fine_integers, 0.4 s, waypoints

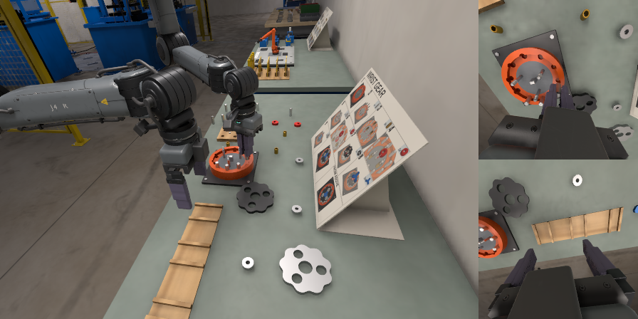R 270 -255 157, 0 0 -100, 0 -100 0, 94. L 345 -14 88, 0 0 -100, 90 -44 0, 11. Base. Camera 465 -614 506, -19 78 -59, 98 18 -7
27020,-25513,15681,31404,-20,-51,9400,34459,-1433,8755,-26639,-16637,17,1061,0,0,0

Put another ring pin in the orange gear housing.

27019,-25516,15686,31407,-21,-46,9400,34530,-1457,8259,-26640,-16639,20,0,-5,1,-1
